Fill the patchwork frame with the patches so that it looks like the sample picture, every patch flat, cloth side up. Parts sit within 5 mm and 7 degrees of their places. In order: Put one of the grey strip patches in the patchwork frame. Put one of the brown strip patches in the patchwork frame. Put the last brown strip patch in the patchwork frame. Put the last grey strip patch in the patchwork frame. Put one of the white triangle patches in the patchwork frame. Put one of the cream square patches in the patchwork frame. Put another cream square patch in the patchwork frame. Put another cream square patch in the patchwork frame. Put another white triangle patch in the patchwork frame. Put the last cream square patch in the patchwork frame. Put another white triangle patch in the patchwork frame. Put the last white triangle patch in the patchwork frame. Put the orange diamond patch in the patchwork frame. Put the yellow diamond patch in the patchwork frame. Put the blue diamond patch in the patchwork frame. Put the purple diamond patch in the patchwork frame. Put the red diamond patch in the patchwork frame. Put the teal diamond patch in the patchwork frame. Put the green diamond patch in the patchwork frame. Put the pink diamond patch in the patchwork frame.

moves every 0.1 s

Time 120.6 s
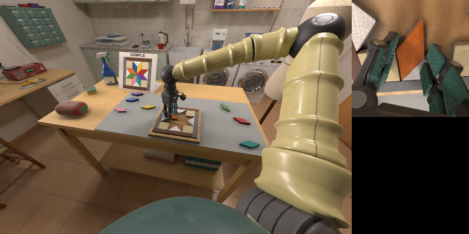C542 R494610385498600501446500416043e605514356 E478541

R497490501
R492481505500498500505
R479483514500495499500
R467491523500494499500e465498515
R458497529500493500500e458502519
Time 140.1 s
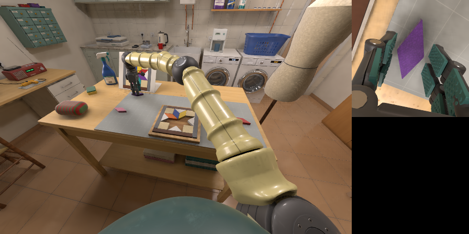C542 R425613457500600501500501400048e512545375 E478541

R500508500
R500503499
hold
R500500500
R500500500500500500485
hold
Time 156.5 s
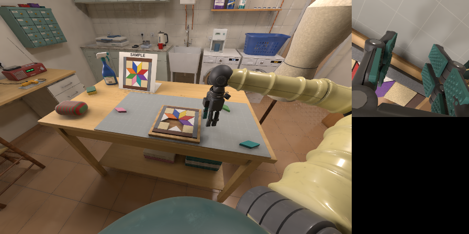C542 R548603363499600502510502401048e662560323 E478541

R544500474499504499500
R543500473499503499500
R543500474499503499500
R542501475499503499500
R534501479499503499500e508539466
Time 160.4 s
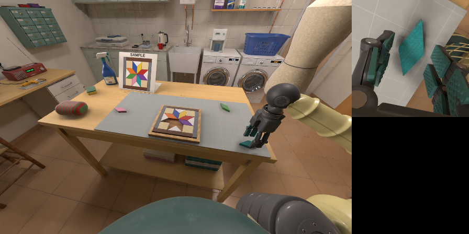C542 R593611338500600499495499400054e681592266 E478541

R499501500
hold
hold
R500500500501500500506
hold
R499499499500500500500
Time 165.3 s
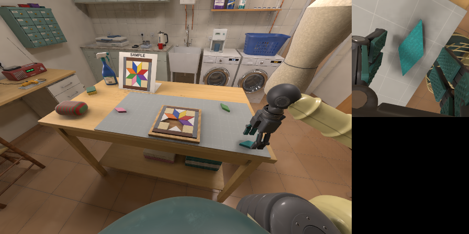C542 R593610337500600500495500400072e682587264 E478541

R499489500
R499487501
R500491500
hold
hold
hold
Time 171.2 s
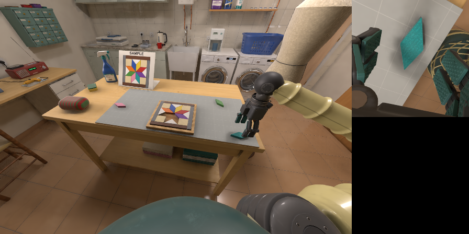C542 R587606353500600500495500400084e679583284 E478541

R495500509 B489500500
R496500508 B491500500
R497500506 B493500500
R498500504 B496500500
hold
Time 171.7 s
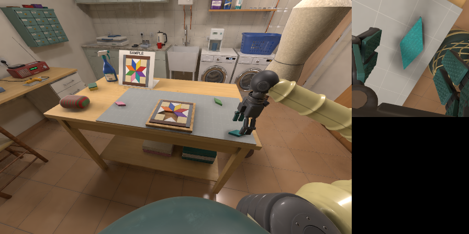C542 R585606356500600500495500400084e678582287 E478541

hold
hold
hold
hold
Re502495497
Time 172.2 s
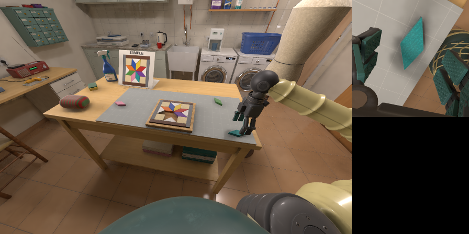C542 R585606356500600500495500400084e678582287 E478541

hold
Re501491498
hold
hold
hold
hold
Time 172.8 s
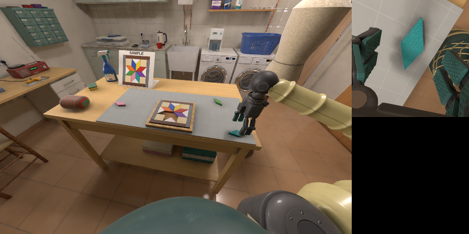C542 R585607356500600500495500400084e679579286 E478541

hold
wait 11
Re501448485
Re499408474
R498505499e496411475
Re493415480
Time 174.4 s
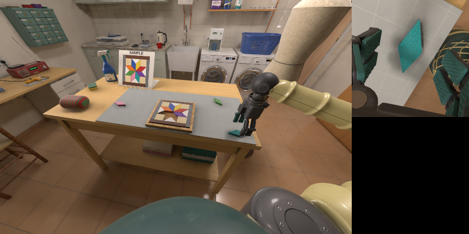C542 R586608355499600499494499400084e679572282 E478541

Re491410484
Re489412487
Re487418490
Re486424492
Re485430494
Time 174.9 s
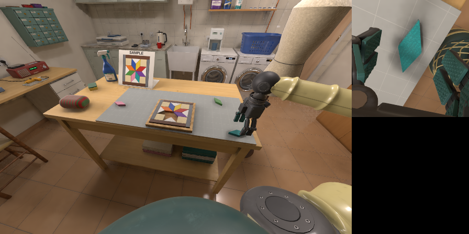C542 R587607355499600499494499400084e678553277 E478541

Re484437495
Re485446495
Re486456494
Re489469494
R500499500500500501500e492478494
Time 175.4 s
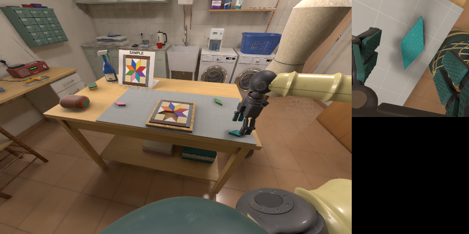C542 R585606356500600500495500400084e672530275 E478541

Re493482496
R500500499
hold
hold
hold
R499499500
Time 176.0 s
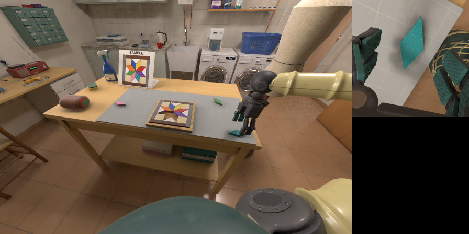C542 R585606356500600499495499400084e670525274 E478541

hold
R500501500500500500464
R500505498501500500500e502504499
R500507497e504508499
R500504498501500499500e502506501
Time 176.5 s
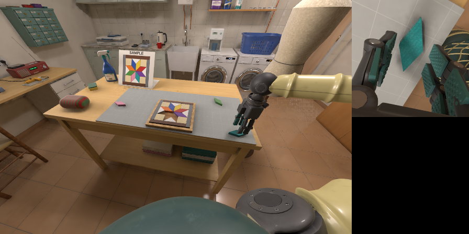C542 R586608356499600500495500400047e671527274 E478541

hold
hold
hold
hold
hold
R499508500e505513503
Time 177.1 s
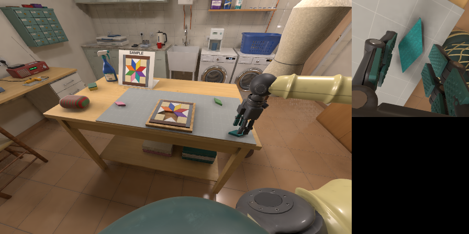C542 R586608355500600501495501400048e671527274 E478541

R500515499e508524506
R500515500e507522506
R500511500e505516505
R498506500500500500500e505515504
R498503499e503511502
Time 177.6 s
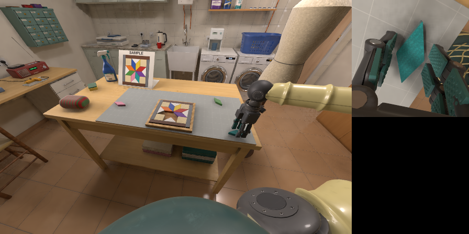C542 R585615355500600501495501400048e674538276 E478541

R499501500e502507501
R500500500e500502501
hold
R499500499500500500485
hold
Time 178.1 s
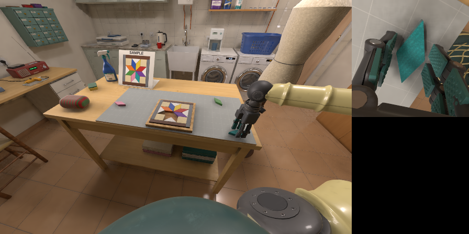C542 R586615355500600501495501400047e675539277 E478541

hold
hold
hold
R500499500500500500495
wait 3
R499490500e503510500
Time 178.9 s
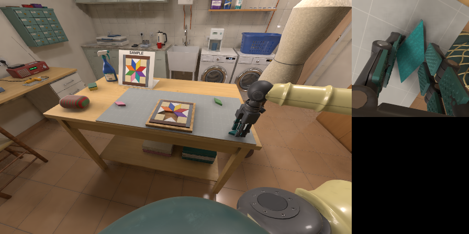C542 R586615355500600501495501400037e675539276 E478541

R497480500500501500500e505521503
R489473503500508500500e505534518
R479472508500514499500e504546537
R470480511500515499500e497549553
R464490513499515500500
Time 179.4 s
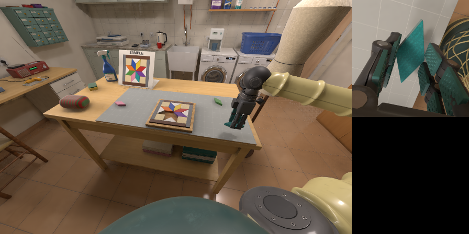C542 R578603358500600501479501402036e676558289 E478541

R461495513499515500500
R461498513500514500500
R461500513500514500500e473542562
R459500514500515500500
R454500516500516499500
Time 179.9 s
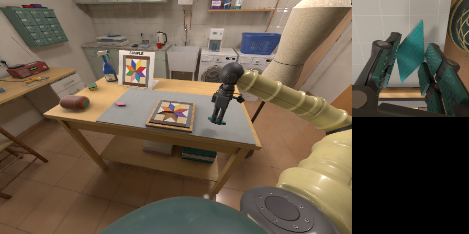C542 R554602366500600501450500414036e663582323 E478541

R451500516500517500500e460514556
R450500516501517500500e462496548
R445498517501520501500e459487548
R438499520501522500500e454482550
R439500521501522500500e454477545
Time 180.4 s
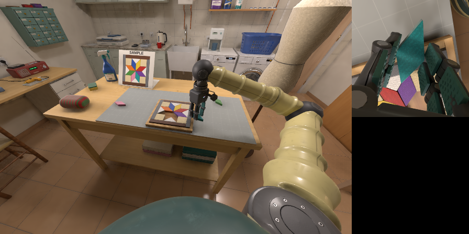C542 R530602374501600500427501432036e641583350 E478541

R446498518501520501500
R452499516501519502500
R455503516501519501500
R461507514500519501500
R472511509501518501500
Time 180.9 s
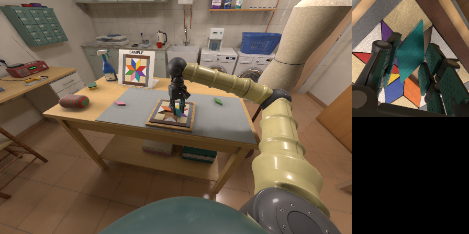C542 R503603384501600501406501466036e619577367 E478541

R485512504501515501500
R494508502500508501500
R498503501500503501500
hold
hold
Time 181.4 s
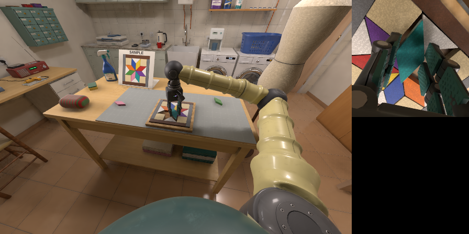C542 R500606385500600501403500477036e615578369 E478541

hold
R501500500
hold
R500502499e501496500
R499505498500501499500
R499505499
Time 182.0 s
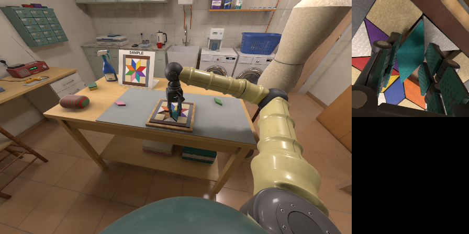C542 R500607384501600501402501478036e616577369 E478541

R500506499
R501505499
R501505499
R500505499
R500504499
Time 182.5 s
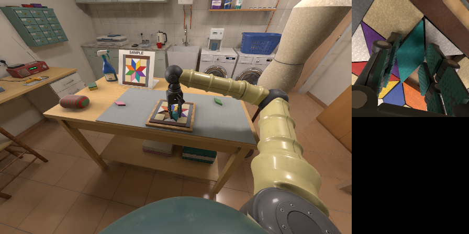C542 R500610384501600501402501478036e616578368 E478541

hold
hold
R500499500500500500514
R500499500500500500506
hold
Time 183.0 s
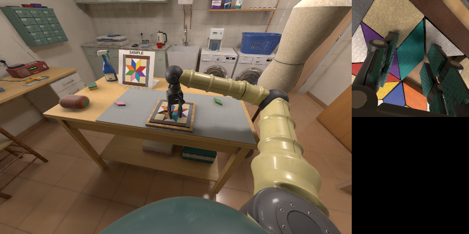C542 R501611384501600501402501478043e617578368 E478541

R499500499
Re503490498
Re503491498
hold
hold
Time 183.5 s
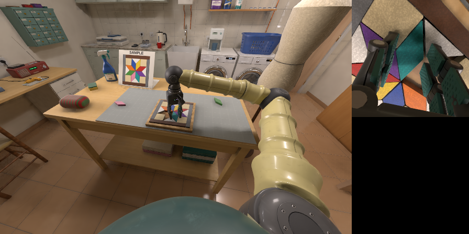C542 R500611384501600501402501478043e617576368 E478541

R502489501e503487498
R506480504500499500505e508476495
R518480511e515483490
R531487518499498500500e523496485
R540494524499498500500e529502481
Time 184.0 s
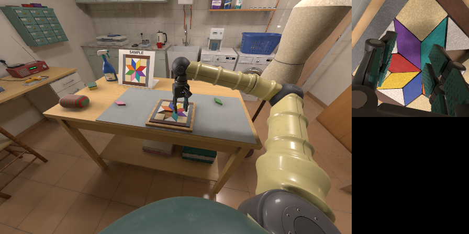C542 R511603390500600500403500475048e623570364 E478541

R543497526500498500500e530502479
R544499527501498500500e529502478
R545500527501498500500e525502479
R546500527500498500500e523503480
R546499527500498499500e520504482
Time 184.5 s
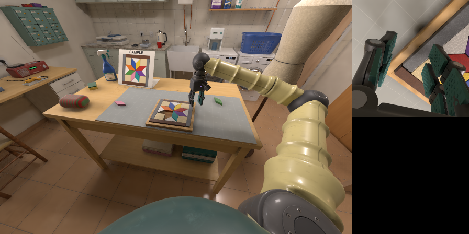C542 R533602404499600500404500472048e638571352 E478541

R545499526500498499500e518503483
R545500526501498500500
R545500527501498500500
R545499527500498499500
R544500527500498499500
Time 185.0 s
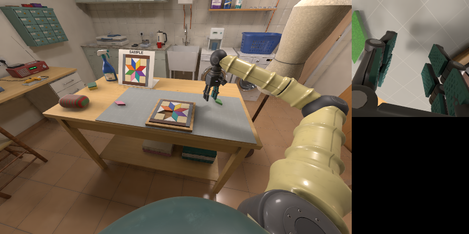C542 R561602420500600500405500468048e648572343 E478541

R543501526501498499500e509505491
R540505523501498499500
R533511520501498500500
R521514514501498500500
R512515507500498499500
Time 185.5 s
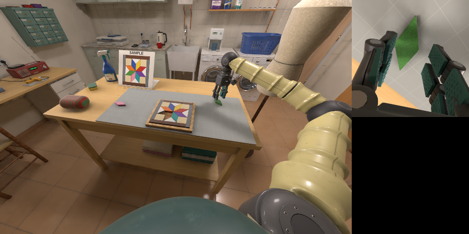C542 R578608431499600500407499464048e652575339 E478541

R504510502
hold
R499499500501500500500
R499499500
R499501499
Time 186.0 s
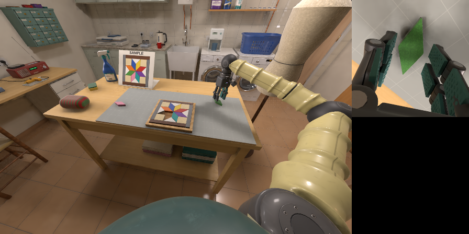C542 R579610431500600500407500463048e652575338 E478541

R498506499
R498511499
R499511499
R499508500
R499504500
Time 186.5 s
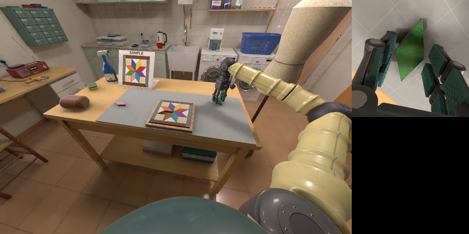C542 R579615431500600500407500463048e652576338 E478541

hold
hold
R500499499500500500485
hold
R500499499
hold
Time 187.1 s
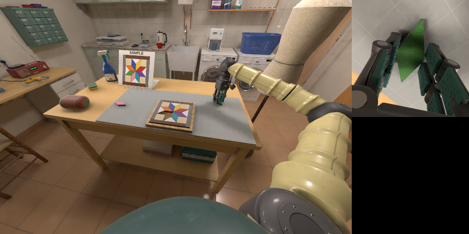C542 R579615431500600500407500463037e653576338 E478541

hold
hold
R499490499
R497480499500499499500
R489472496500493499500
R478470491500487500500e493497508
